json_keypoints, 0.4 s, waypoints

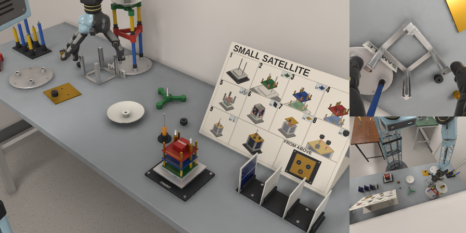R 767 189 91, 0 1 -100, -45 89 1, 152, tips 0 -89 176, 30 123 159, 0 87 178, -30 125 157. Base. Camera -328 -623 774, 74 33 -59, 41 -91 0
{"arm": {"points": [767.5, 187.9, 211.3, 805.9, 112.3, 90.4, 728.2, 266.1, 92.3], "thumb": [0.0, -89.4, 176.2], "index": [30.3, 122.8, 158.8], "middle": [0.0, 86.8, 178.3], "ring": [-30.3, 124.8, 156.7]}, "base": [0.0, 0.0, 0.000]}

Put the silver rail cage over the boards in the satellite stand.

{"arm": {"points": [767.2, 188.0, 211.6, 800.8, 123.0, 90.8, 733.4, 255.8, 92.4], "thumb": [0.0, -77.8, 178.6], "index": [30.3, 121.1, 160.0], "middle": [0.0, 66.5, 181.3], "ring": [-30.3, 119.8, 161.2]}, "base": [0.3, 0.0, 0.000]}
